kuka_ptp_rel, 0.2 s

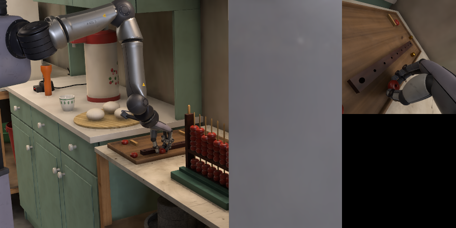R joints 110 21 -27 113 -31 48 23, 381 -372 29, 0 0 -100, 96 -26 0, 18, tips 13 24 105, 20 53 105, 6 55 105, -8 34 50. Torso joints 829. Base. Camera -1053 -1510 628, 77 59 -25, 60 -80 -3

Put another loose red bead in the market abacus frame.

PTP_REL {A1 5.15, A2 -1.05, A3 -2.28, A4 3.41, A5 -2.05, A6 -1.21, A7 0.81}
GRIP(2.9)
